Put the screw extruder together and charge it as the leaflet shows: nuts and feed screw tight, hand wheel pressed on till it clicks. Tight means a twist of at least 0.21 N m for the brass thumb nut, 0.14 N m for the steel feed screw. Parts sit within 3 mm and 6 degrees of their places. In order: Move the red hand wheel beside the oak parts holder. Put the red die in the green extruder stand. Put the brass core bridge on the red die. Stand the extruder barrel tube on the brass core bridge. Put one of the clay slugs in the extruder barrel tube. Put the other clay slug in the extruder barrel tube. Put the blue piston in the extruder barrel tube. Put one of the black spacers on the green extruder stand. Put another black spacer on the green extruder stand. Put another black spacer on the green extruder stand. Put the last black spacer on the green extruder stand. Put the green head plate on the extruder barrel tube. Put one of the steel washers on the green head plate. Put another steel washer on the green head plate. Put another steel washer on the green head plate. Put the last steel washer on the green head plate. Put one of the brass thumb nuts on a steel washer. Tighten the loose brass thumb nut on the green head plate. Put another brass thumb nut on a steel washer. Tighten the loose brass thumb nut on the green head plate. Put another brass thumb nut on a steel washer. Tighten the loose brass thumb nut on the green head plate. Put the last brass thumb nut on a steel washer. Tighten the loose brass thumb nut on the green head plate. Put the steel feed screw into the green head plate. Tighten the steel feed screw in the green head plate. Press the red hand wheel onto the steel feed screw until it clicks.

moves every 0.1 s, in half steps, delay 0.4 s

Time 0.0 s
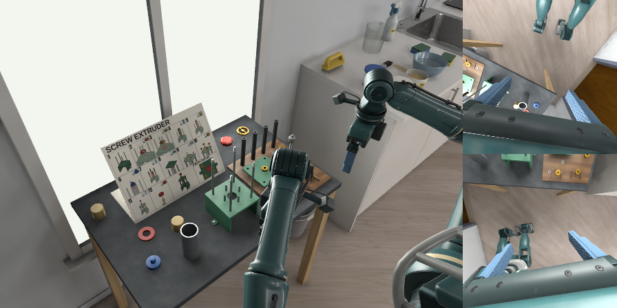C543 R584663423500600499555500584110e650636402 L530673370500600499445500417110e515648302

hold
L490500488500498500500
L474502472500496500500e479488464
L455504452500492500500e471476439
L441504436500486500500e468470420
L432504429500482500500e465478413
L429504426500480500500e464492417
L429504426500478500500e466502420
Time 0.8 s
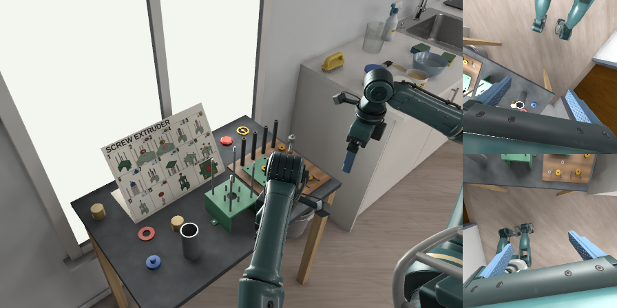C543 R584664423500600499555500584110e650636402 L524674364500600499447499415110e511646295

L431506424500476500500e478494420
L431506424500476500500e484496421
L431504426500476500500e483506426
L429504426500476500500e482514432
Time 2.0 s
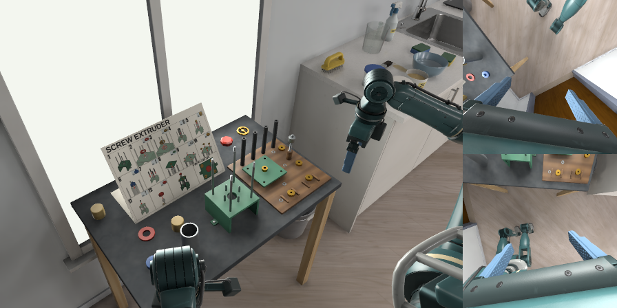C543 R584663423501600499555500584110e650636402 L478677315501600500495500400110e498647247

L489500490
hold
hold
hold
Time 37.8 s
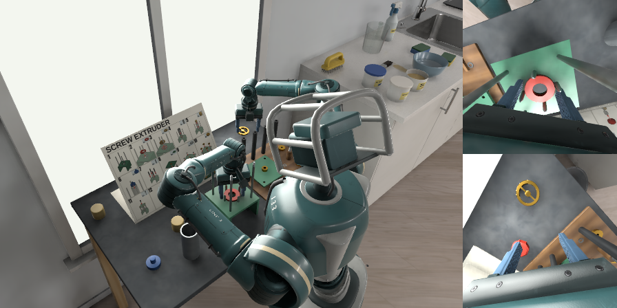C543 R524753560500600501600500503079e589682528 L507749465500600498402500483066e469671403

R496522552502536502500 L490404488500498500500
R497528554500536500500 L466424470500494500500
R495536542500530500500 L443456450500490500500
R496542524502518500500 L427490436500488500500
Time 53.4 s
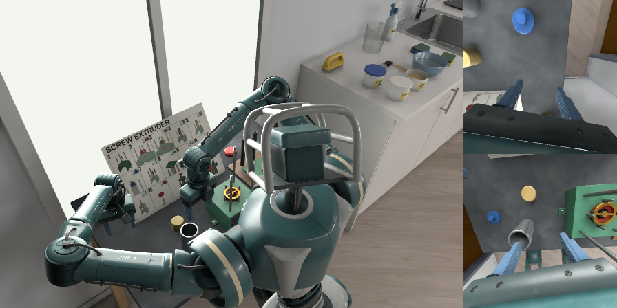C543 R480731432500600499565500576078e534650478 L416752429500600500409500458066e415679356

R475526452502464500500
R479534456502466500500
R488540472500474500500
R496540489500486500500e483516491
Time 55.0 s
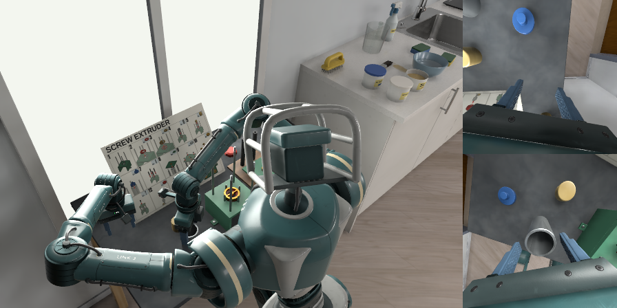C543 R473744420500600500524500597078e521661471 L416752429500600500409500458066e414679356

hold
R500500500500500500460
R500500500500500500460
R500500500500500500460
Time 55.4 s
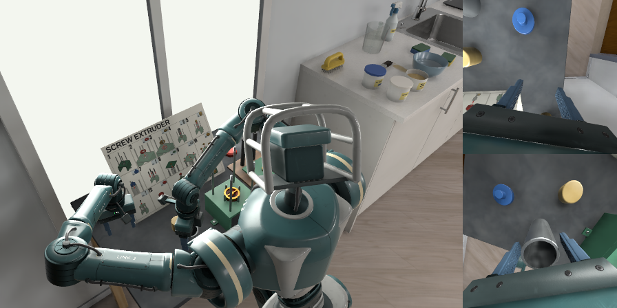C543 R472750421500600500522500598078e519665471 L416752429500600500409500458066e414679356

R500500500500500500460
R500500500500500500460
R500500500500500500490
R500496500500500500490
R500476500500500500490e508480499
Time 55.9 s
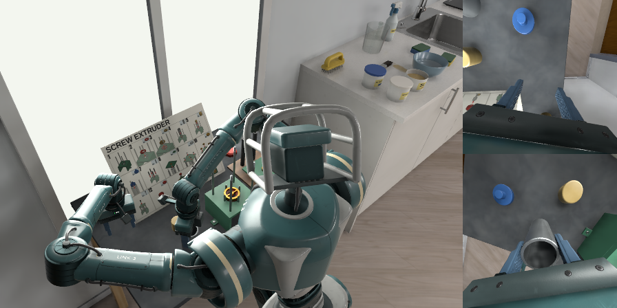C543 R472750421500600500522500598057e519665471 L416752429500600500409500458066e414679356

R500450500
R500428500
R500418500
R500426500
R500444500
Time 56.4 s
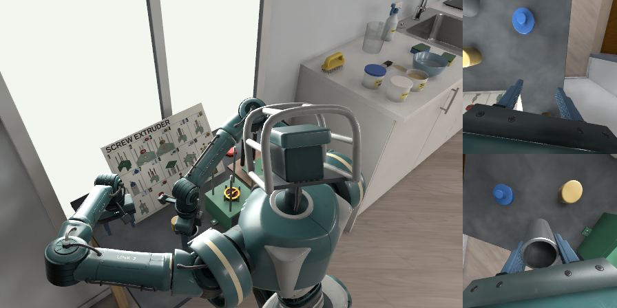C543 R472747421500600500522500598057e520662471 L416752429500600500409500458066e414679356

R500470500
hold
hold
R508480511e515484506
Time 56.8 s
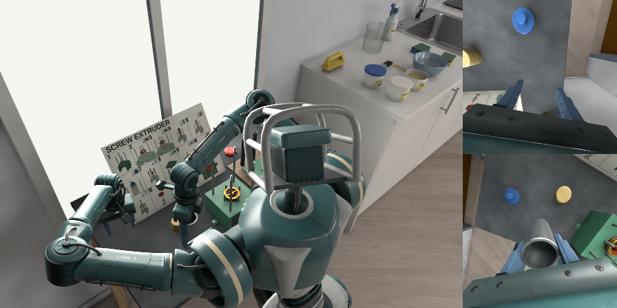C543 R472731421500600500522500598057e524656471 L416752429500600500409500458066e414679356

R518458525500502500500e532474517
R529436537500504500500e548470528
R536424544500506500500e558468531
R537416548500508500500e564466530
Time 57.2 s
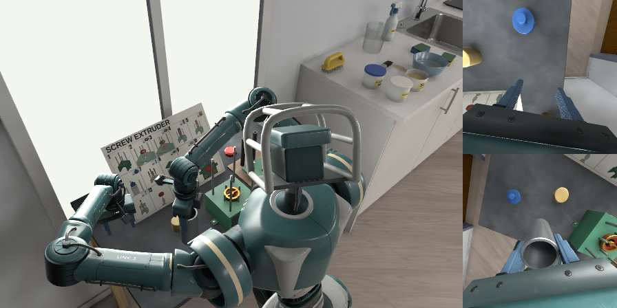C543 R473729421500600500522500598057e524655471 L416752429500600500409500458066e414679356

R537416548500508500500e563468526
R539416549500508500500e563472524
R539416551500508498500e562476520
R539414551500508498500e561478514
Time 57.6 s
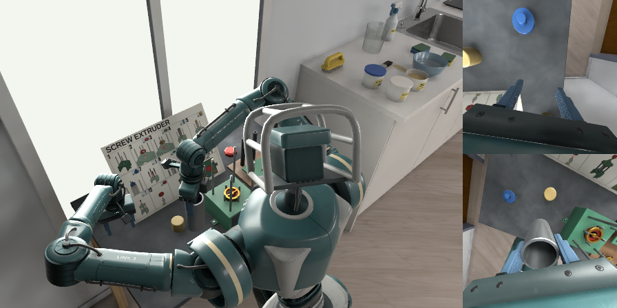C543 R478717428500600500524500597057e534649477 L416753429500600500409500458066e414679356

R537416548500508500500e557480511
R537416548500508500500e555480509
R537416548500510500500e550482504
R539416551500510498500e546484501
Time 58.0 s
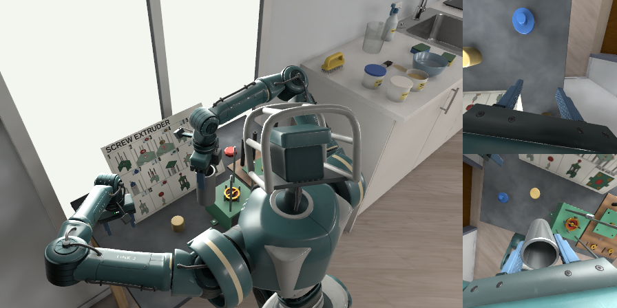C543 R488696440500600500531500595057e551642483 L416752429500600500409500458066e414679356

R541420551500510498500e544488501
R544448556500508500500e547498509
R544482558500508500500e549510520
R531536545500508500500e540524527
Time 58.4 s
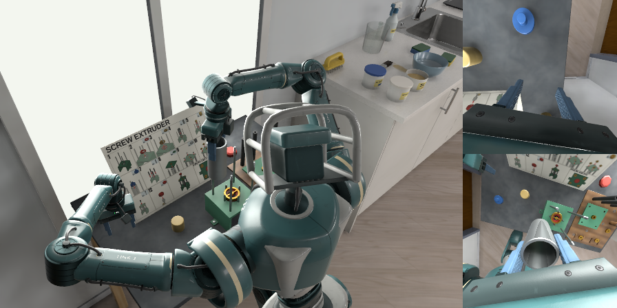C543 R496678451500600499537501593057e563638484 L416752429500600500409500458066e414679356

R516580525500506500500e528534531
R507600509500504498500e516536529
R504602503500504498500e508534526
R502602502500504500500e502536525
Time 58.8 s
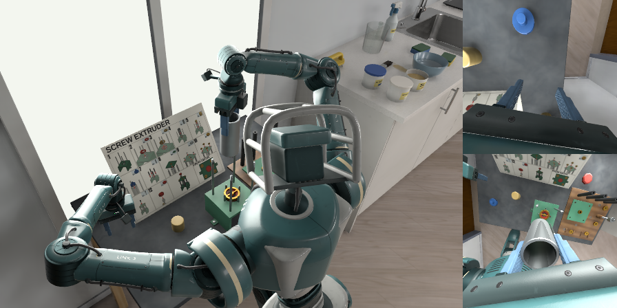C543 R505670463500600499543501590057e573640488 L416752429500600500409500458066e414679356

R500600500e498536524
R500594500e495534519
R500584500e494530515
R500566500
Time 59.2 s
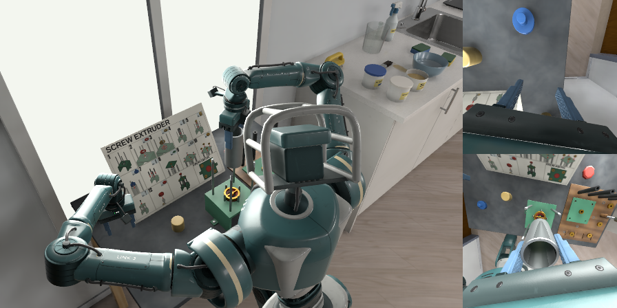C543 R506689465501600499546500589057e575646492 L416752429500600500409500458066e414679356

R500546500
R500522500
R500506500
hold
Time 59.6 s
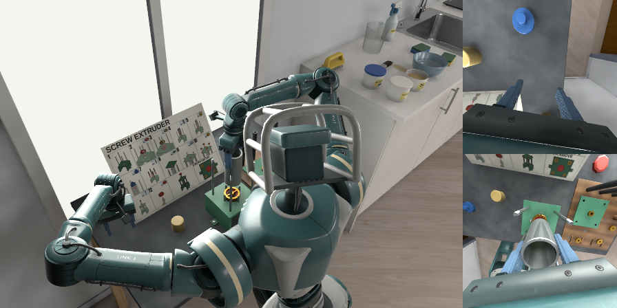C543 R507712465501600499547500588057e574655498 L416752429500600500409500458066e414679356

hold
R500508498
R500518498
R500520498
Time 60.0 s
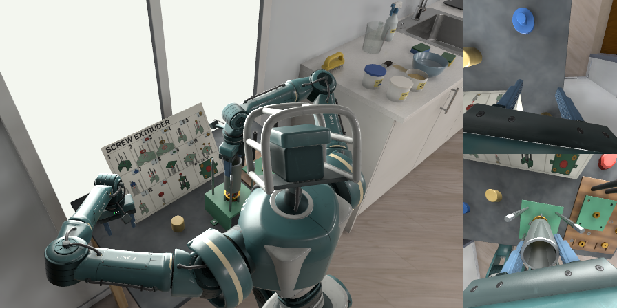C543 R506717465500600499547500588057e573657498 L416752429500600500409500458066e414679356

R498514500
R498512500
R500512500
R502514500
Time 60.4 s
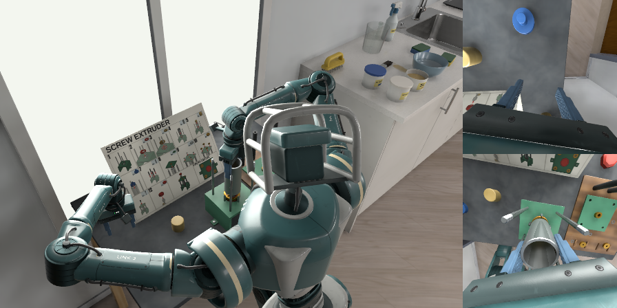C543 R507720465501600499547500588057e573658499 L416752429500600500409500458066e414679356

R500512500
R500506500
hold
hold
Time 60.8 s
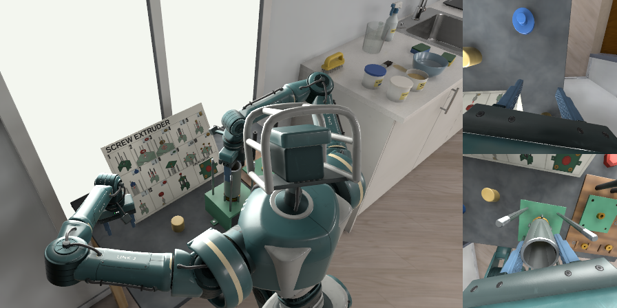C543 R506723465500600499547500588057e572659499 L416752429500600500409500458066e414679356

R500502500500500500515
R500502500500500500513
hold
hold
R500488500 L506490501500502500503
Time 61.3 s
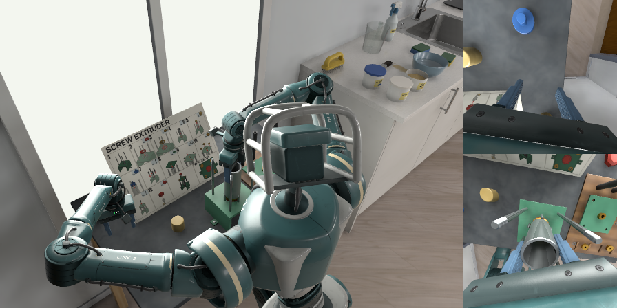C543 R506724465500600499547500588057e572660500 L416752429500600500409500458066e414679356

R500464500 L514470504500504500500
R500438500e510470487 L536468514500510500495
R500416500e511462481 L569488527500520500500
R504412513e517468484 L590506534500530500500
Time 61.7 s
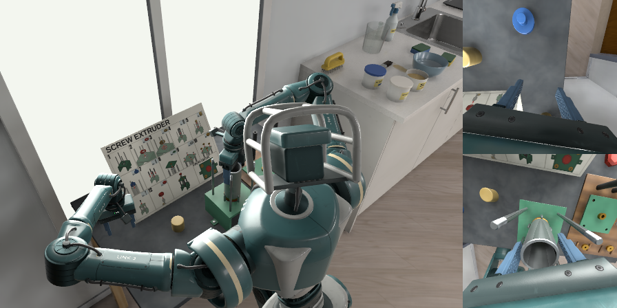C543 R506724465501600499547500588070e572659500 L416752429500600500409500458066e414678356

R510424536 L591512537500534500500
R516450563 L591514537500536500500
R523484585 L592516535500536500500
R525508595 L588518534500534500500e517500570
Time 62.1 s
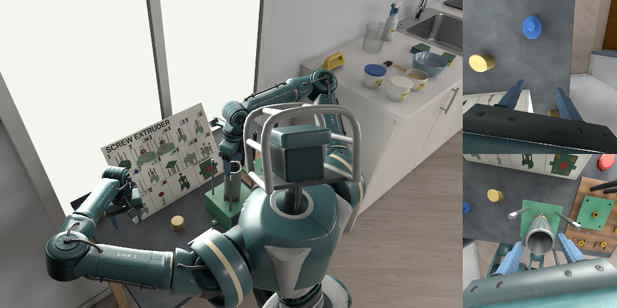C543 R506712465500600500547500588070e574654497 L424748432500600500406500466064e415676359

R527516599502500500500 L582524531500528498500e520504568
R527518599 L561530524500520498500e518510555
R525518597 L532538513500512500500
R523522595 L512532504
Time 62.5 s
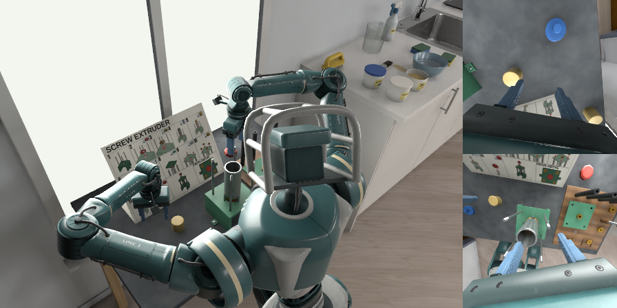C543 R510701477500600499547501588070e581654497 L444751440499600500400499492064e417677373

R524530593
R522546576e515522504 L500502500
R515564549
R504566523
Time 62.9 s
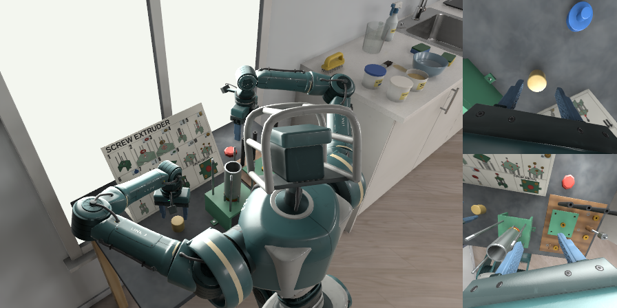C543 R516705501500600499546501589070e591663500 L458758445499600499400499509064e420679385

R501554508
R500534500
R500516498
hold
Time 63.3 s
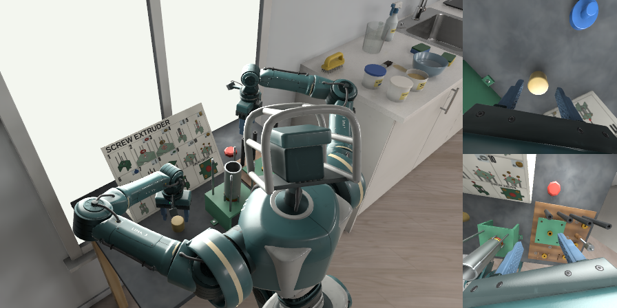C543 R520716515500600499547501588070e594668502 L458759445500600500400500508064e420679385

hold
L503512505
L507524509
L505528507500500498500
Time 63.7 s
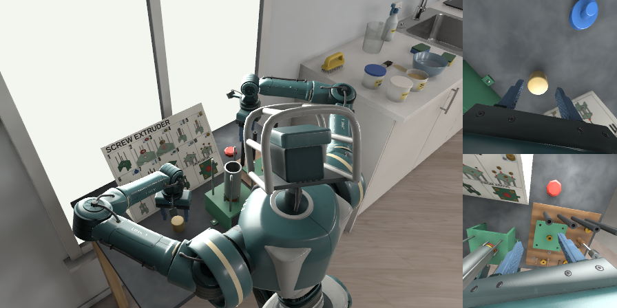C543 R520722516500600500547500588070e594670502 L458759445500600500400500508064e420679385

L502526502
L500516500
hold
hold
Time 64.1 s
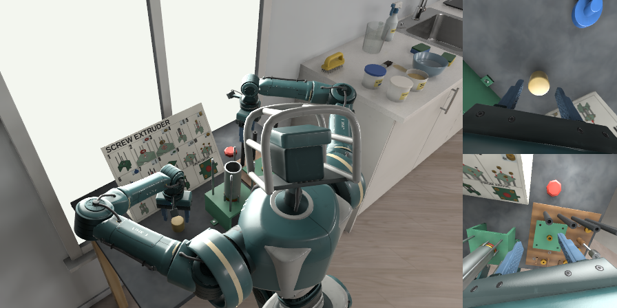C543 R520722516500600500547500588070e594670502 L459762446500600500400500509064e421682387

L500500498500500500493
hold
hold
L500500500500500500493
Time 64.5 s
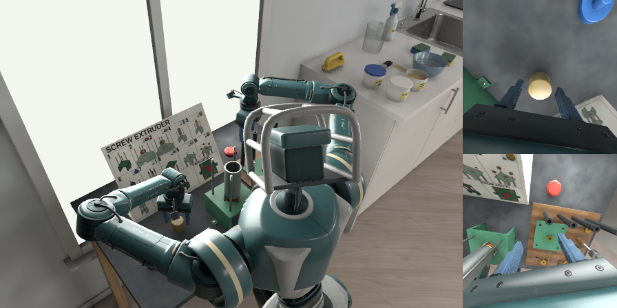C543 R520722516500600500547500588070e594670502 L459765446500600500400500508064e421683387

hold
L500500500500500500493
hold
L500500500500500500493
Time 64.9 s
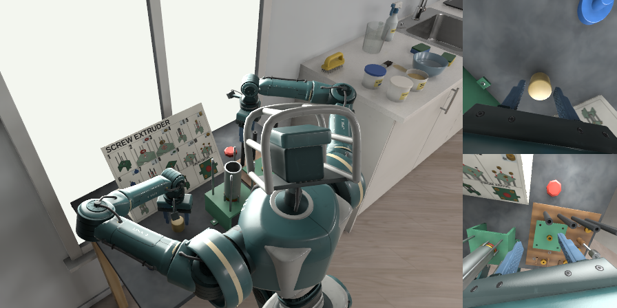C543 R520722516500600500547500588070e594670502 L459765446500600500400500508050e421683387

hold
hold
L500496500
L500476500
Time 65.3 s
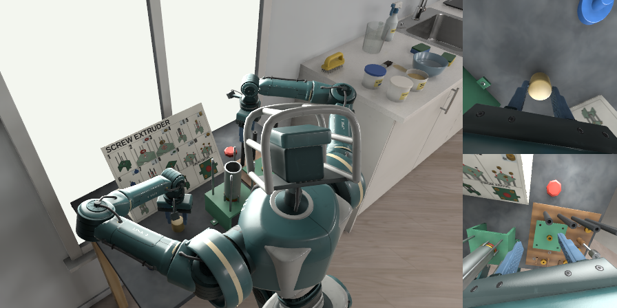C543 R520722516500600500547500588070e594670502 L459765446500600500400500508044e421683387

L500450500
L500430500
L500420500
L500428500e504462490
L500446500e503468492
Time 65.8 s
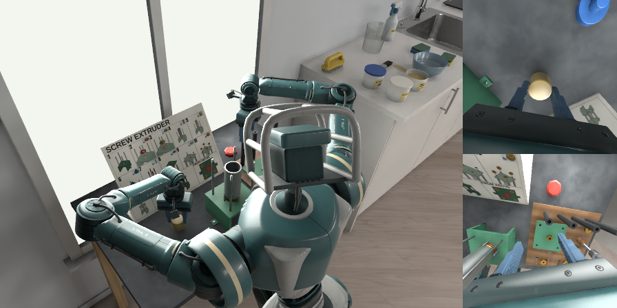C543 R520722516500600500547500588070e594670502 L459762446500600500400500508043e421682386

L500470500
L500490500
hold
hold
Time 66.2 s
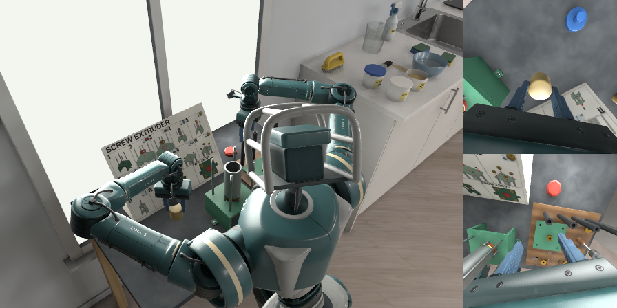C543 R520722516500600500547500588070e594670502 L459745446500600500400500509043e421673383

L500476500
L500450500
L502424500500502500500
L506410499
L521406497500504500500e515454494
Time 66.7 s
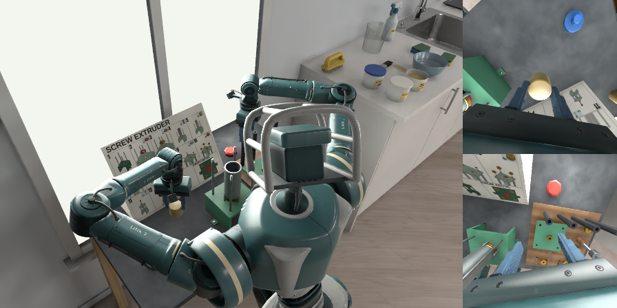C543 R520722516500600500547500588070e594670502 L459744446500600500400500509043e421671383

L537410494500508500500e520452501
L562426490500510500500e524458514
L581444488500512500500e528462525
L590458494498514500500e535466538
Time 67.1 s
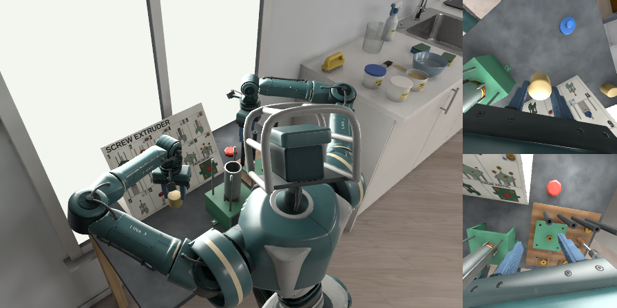C543 R520722516500600500547500588070e594670502 L460726446501600500400501510043e423663381

L592464504498514500500e541468547
L590466520500512500500e550472556
L585464538500512498500e557476562
L576466555500512498500e563484565
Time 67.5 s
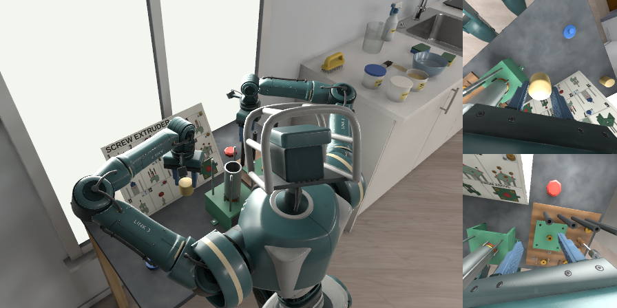C543 R520722516500600500547500588070e594670502 L474711444500600500402500518043e429655386

L566468567500512500500e567490565
L558476570500510500500e565498561
L549488562502508500500e559502550
L532510541e535508532
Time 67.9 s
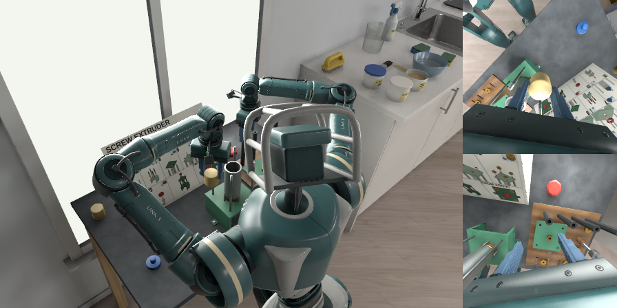C543 R520722515500600500547500588070e594670502 L494704450501600499404501527043e442649399

L513526520e512510516
L501522506500500498500
hold
hold
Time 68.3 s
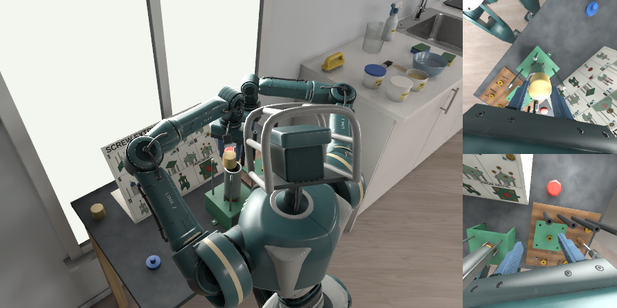C543 R520723516500600500547500588070e594670502 L506700464500600499406500534043e454650410

R500500500 L500498500
L500500500
L500506498
L500512498500500502500
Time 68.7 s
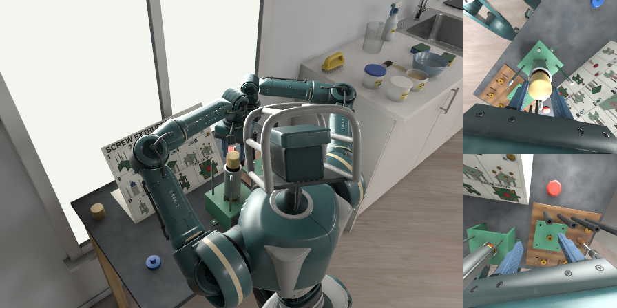C543 R520722516500600500547500588070e594670502 L507704465501600499406501534043e454651411

L500512498
L500510500
L500510500
L500510500
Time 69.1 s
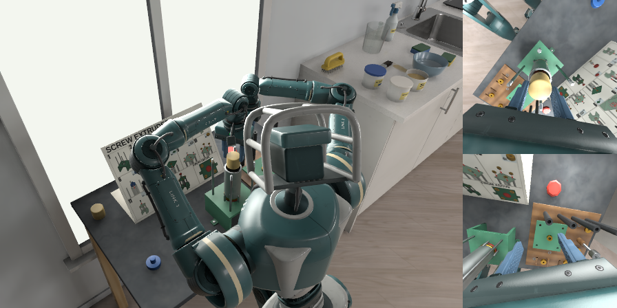C543 R520722516500600500547500588070e594670502 L507705465500600499406501534043e454651411

hold
hold
hold
L500512500
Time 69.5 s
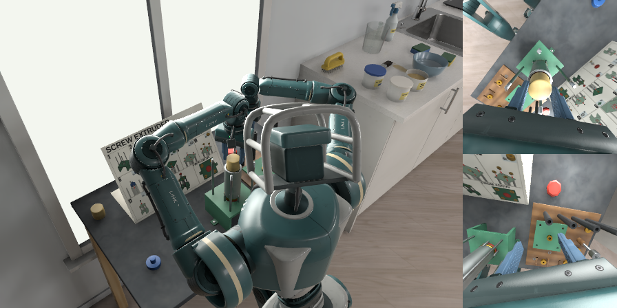C543 R520722516500600500547500588070e594670502 L507707465500600499406500534043e453652411

L500524500
L500526500
L500522500
hold
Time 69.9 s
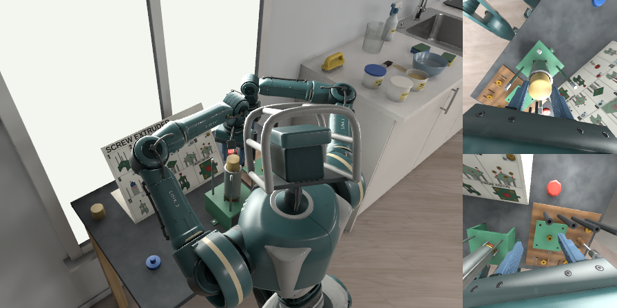C543 R520722516500600500547500588070e594670502 L507709465500600499406500534043e453653412

L500504500
hold
hold
L500500500500500500514
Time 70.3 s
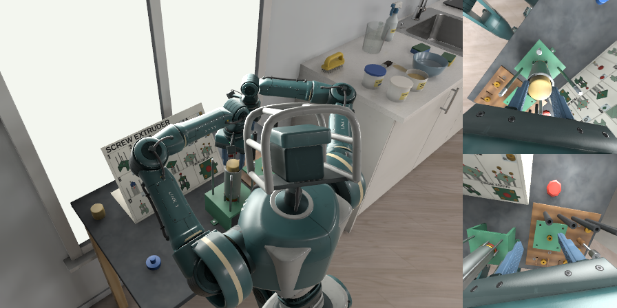C543 R520722516500600500547500588070e594670502 L507713465500600499406500534043e452655412

L500500500500500500513
hold
hold
L500494500
L500472500
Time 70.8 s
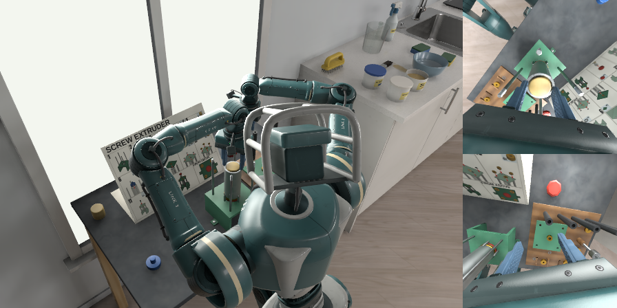C543 R520722516500600500547500588070e594670502 L507713465500600499406500534056e452655413

L497452495500496500508
L475448476502476500500e484466463
L453458454504454499500e461460439
L441482440504438499500e447470427
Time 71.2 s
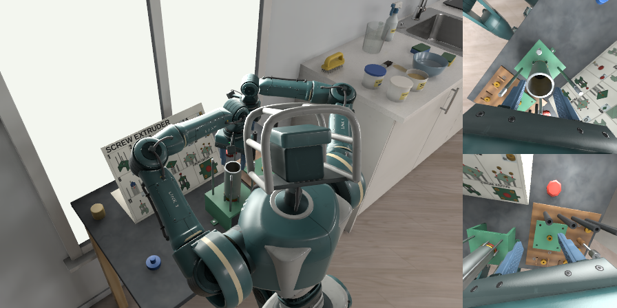C543 R520722516500600500547500588070e594670502 L507712465500600499406500534056e452655412

L439506440504428499500e447480427
L442520444504424499500e455482428
L446522447504424501500
L449520449504426501500
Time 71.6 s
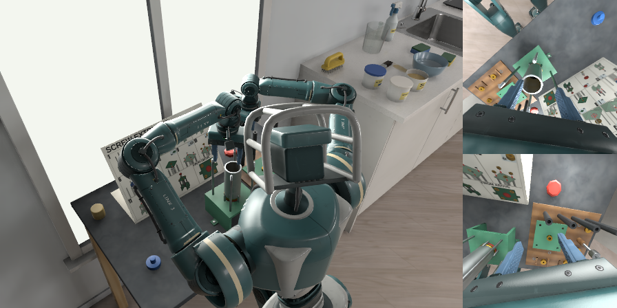C543 R520722515500600500547500588070e594670502 L498703456500600502400500504064e445647401

L451520452504424503500
L453520454502424502500e488484446
L454520456502424502500e492482448
L456520459502424502500e495484453
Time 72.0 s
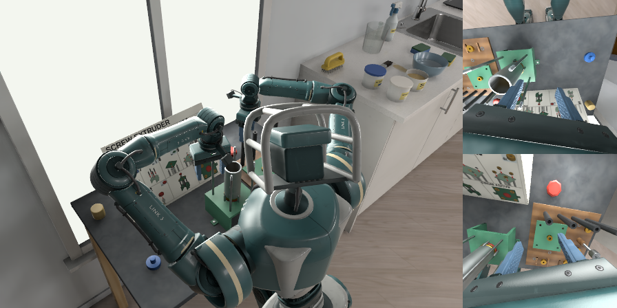C543 R520722516500600500547500588070e594670502 L486707445498600505414501449064e437644386

L456520461501426504500
L457520463501426504500
L455520465501424504500
L454520468499424504500e503490470
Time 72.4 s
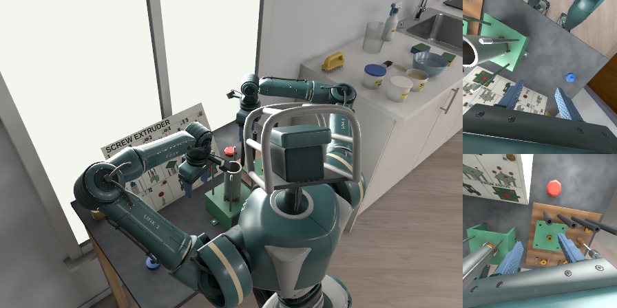C543 R520722516500600500547500588070e594670502 L476712435493600504456500410064e434640374

L456520471499424504500e506490477
L456520473499424504500e501494480
L453520474497426504500e496502485
L453522478497426504500e481520489
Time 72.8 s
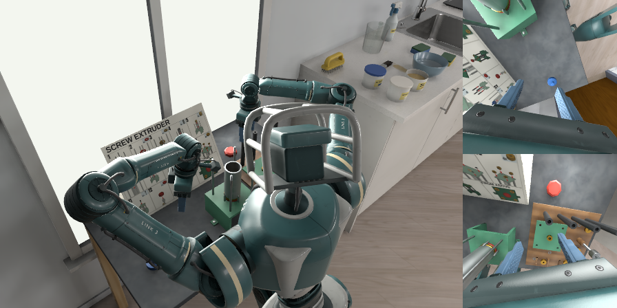C543 R520722515500600500547500588070e594670502 L466716427488599499511500401064e434639366

L454522483497424504500e467540491
L453522489495424503500e461550492
L453522491496424501500e469546493
L452522494496424501500e471544493
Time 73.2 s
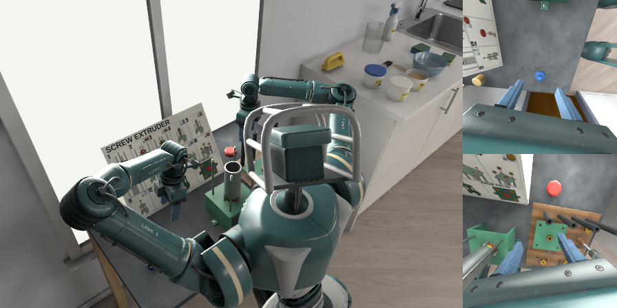C543 R520722516500600500547500588070e594670502 L456721422488599491563500423064e432640362

L454522499496424501500e473546494
L455522503496424501500e478540497
L456522507496426499500e484532499
L456522511496426499500e484536501
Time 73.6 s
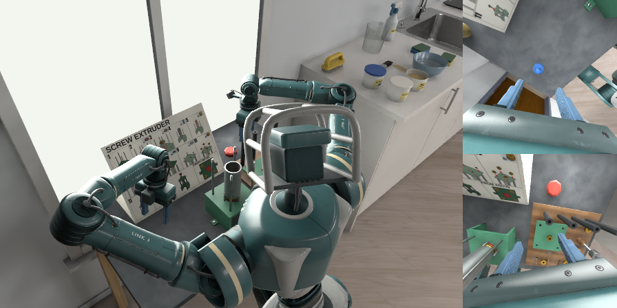C543 R520722516500600500547500588070e594670502 L445725420494598482595500470064e425650361

L457522515496424499500
L456520519496424497500
L458520524496426497500e491524507
L457520528496426497500e489532508
